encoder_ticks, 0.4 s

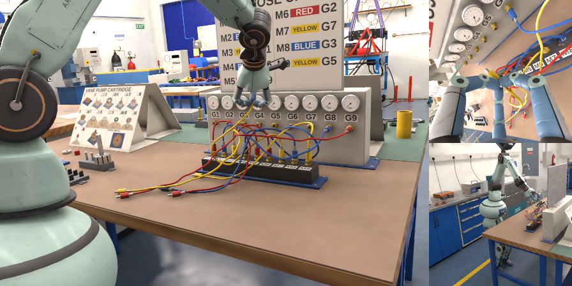R joints 25 25 100 59 42 90, 569 -125 1025, 51 35 -79, -75 -27 -61, 3, tips 0 -10 130, 9 1 134, -10 1 134. Torso joints 280. Base. Camera -315 -592 1179, 80 55 -25, 55 -83 -9
2336,2330,3188,2714,2530,3070,3,0,-10,130,9,1,134,-10,1,134,280,0,0,2048

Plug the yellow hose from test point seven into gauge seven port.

2374,2434,3087,2760,2469,3161,0,0,-8,129,-5,-3,125,4,-2,125,280,0,0,2048
